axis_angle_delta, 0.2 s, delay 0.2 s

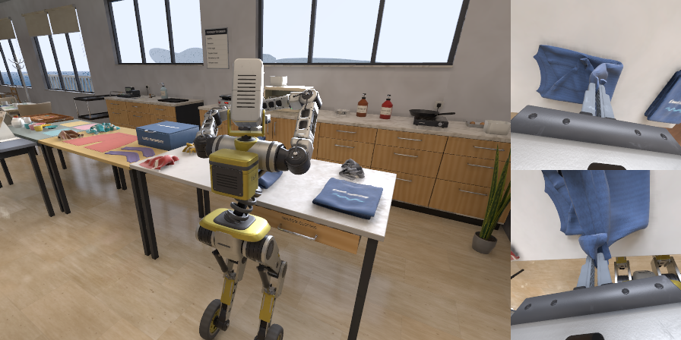R 294 135 1058, 2 24 -97, -3 -97 -24, 7. L 512 141 1060, 0 -12 -99, -3 -99 12, 5. Base. Camera -893 -485 1448, 84 40 -37, 43 -90 1

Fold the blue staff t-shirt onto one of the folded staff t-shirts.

right position: 0.2 -0.3 0.0; rotation: 0.39 -0.01 -0.92 0.3; gripper: 0.8
left position: 0.2 -0.5 0.0; rotation: 0.90 0.39 -0.18 0.2; gripper: 0.2
base: 0.0 0.0 0.0
